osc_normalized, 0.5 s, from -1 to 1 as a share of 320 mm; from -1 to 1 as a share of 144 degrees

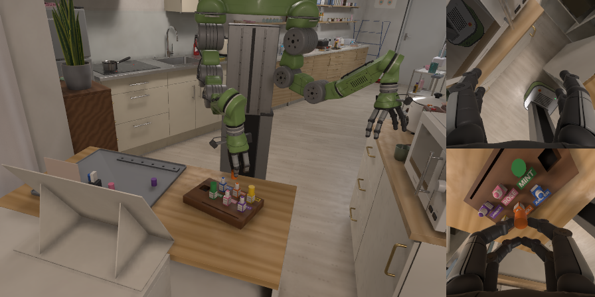R 553 -42 139, -6 16 -99, -97 -26 1, 17, tips 18 -16 146, 18 17 147, -18 7 144, -18 -5 144. L 391 510 253, 15 15 -98, 46 -89 -6, 126, tips 18 74 147, 18 -74 147, -18 -74 147, -18 74 147. Base. Camera 1491 -75 672, -90 -3 -43, -5 100 4

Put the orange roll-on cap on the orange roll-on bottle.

[-0.002, 0.025, -0.031, 0.003, 0.001, 0.013, 0.97, 0.000, 0.000, 0.000, 0.000, 0.000, 0.000, 0.000, 0.000, 0.000, 0.000, 0.000, 0.000, 0.000, -0.001, 0.001, 0.000, 0.000, 0.000, -1.00, 0.000, 0.000, 0.000, 0.000, 0.000, 0.000, 0.000, 0.000, 0.000, 0.000, 0.000, 0.000, 0.000, 0.000, 0.000]
